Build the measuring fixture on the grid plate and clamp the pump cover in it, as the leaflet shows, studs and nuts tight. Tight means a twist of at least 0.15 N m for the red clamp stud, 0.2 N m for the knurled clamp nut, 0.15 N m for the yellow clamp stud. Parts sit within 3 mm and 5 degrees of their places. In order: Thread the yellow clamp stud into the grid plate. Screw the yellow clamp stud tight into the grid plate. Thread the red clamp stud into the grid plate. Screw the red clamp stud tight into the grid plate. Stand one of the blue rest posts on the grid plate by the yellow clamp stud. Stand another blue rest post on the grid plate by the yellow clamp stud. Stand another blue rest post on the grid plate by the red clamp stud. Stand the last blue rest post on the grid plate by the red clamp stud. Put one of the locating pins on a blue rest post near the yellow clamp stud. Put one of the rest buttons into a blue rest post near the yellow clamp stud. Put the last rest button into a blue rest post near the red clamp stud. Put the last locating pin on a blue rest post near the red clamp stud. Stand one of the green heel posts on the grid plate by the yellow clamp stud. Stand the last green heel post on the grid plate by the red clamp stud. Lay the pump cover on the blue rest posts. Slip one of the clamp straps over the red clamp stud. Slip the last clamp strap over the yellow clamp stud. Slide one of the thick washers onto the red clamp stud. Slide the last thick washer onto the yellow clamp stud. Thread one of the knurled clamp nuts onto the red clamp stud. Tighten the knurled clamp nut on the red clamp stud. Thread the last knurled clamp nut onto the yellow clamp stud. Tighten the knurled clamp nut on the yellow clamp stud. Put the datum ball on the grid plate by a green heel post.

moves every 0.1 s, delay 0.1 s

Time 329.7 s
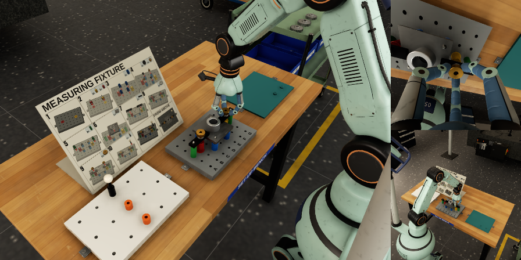C543 R524670455501600500586499551022t500481646i517510646m484509646e562547405

R499499501500559500500
R499499501501560500500
R499499500501559500500
R500499500500554500500
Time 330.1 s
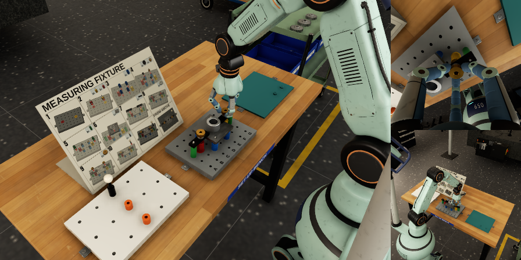C543 R524670455501600500590500456022t500481646i518510646m484509646e562547405

R500499501500536500500
hold
hold
hold
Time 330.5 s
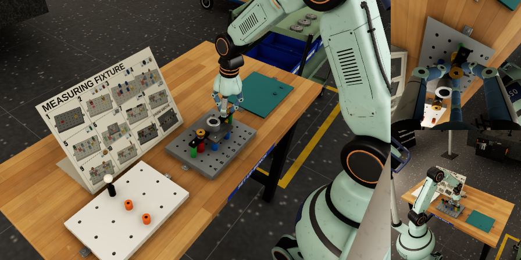C543 R524670455501600500571499430022t500481646i518510646m484509646e562547405

R500499500500493500500t500507497i490495496m509494496
R500499500500483500500t500499500i500499500m501500500
R500499500500467501500t500498500i502501500m498501500
R500500500500452501500t500496500i504501500m497503500
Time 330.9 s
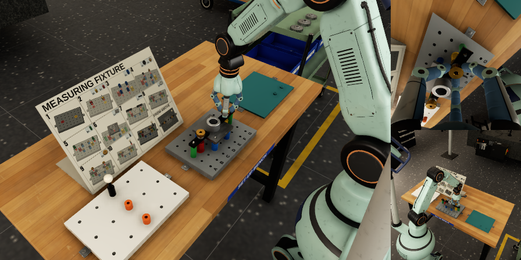C543 R524669455500600500583500444025t500480646i518511647m482510647e562547405

R500500500500445500500
R500500500500444500500
R501500500500444500500t500498500i501501500m498501500
R501501500500444500500i501501500
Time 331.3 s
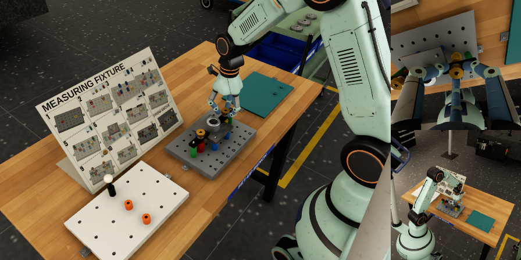C543 R524669455500600500595500531032t500476646i521512647m480512647e562547405

R500501500500443500500m498501500
R500500501500444500500t500499500
R500500501500443500500
R500500500500445500500
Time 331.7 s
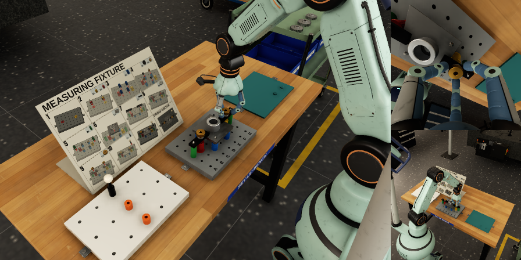C543 R524670455500600500549500587034t500475646i522513647m478513647e562547405

R500500500500444500500
R500500500500445500500
R500500500500444500500
R500500500500444500500
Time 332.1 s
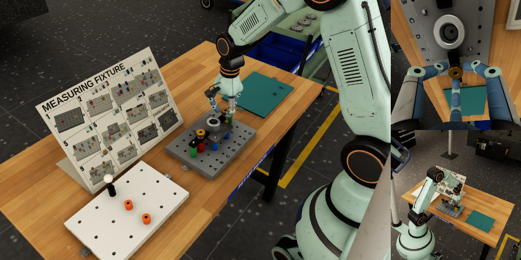C543 R524670455500600500458500591035t500475646i522513647m478513647e562547405

R500500500500443500500
R500500500500444499500
R500500500500444499500
R500500500500445500500
